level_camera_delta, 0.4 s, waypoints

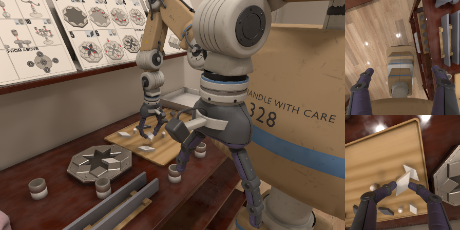R -86 445 824, -7 99 10, -82 0 -57, 24, tips 0 -21 146, 0 20 146. L 66 244 279, 0 100 0, -64 0 77, 126, tips 0 75 146, 0 -74 147. Base. Camera 1276, 0 40 92, 100 -1 0

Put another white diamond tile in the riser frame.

R384497443500533500485t500508498i500490497 L500500500500500500500 B500500500
